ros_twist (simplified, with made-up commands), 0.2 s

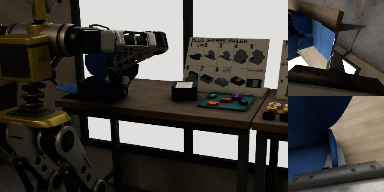R 486 -107 27, 61 10 -78, 1 -99 -11, 9. L 458 278 59, 22 -55 -80, -2 82 -57, 0. Base. Camera -1204 -1031 541, 87 41 -27, 42 -91 -3

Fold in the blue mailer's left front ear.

right_twist: {linear: {x: 0.000, y: 0.000, z: 0.000}, angular: {x: 0.00, y: 0.00, z: 0.00}}
right_gripper: {position: 0.000}
left_twist: {linear: {x: 0.002, y: -0.010, z: -0.123}, angular: {x: 0.00, y: 0.00, z: 0.00}}
left_gripper: {position: 0.000}
cmd_vel: {linear: {x: 0.000, y: 0.000}, angular: {z: 0.00}}
